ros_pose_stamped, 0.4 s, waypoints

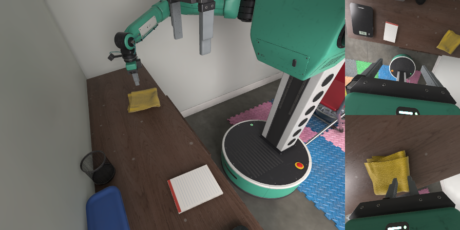R 699 -370 899, 1 0 -100, -26 -97 0, 28. L 612 95 1214, 1 2 -100, 0 -100 -2, 110. Camera 782 423 1342, -22 -70 -68, -91 40 -12
right_pose: {position: {x: 0.6988, y: -0.3700, z: 0.8988}, orientation: {x: -0.991, y: 0.130, z: -0.007, w: 0.001}}
right_gripper: {position: 0.0282}
left_pose: {position: {x: 0.6122, y: 0.0948, z: 1.2136}, orientation: {x: -1.000, y: -0.001, z: -0.004, w: 0.008}}
left_gripper: {position: 0.1100}

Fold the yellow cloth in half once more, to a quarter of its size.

right_pose: {position: {x: 0.6963, y: -0.3727, z: 0.8984}, orientation: {x: -0.991, y: 0.132, z: -0.005, w: -0.001}}
left_pose: {position: {x: 0.6125, y: 0.0951, z: 1.2134}, orientation: {x: -1.000, y: -0.001, z: -0.004, w: 0.008}}
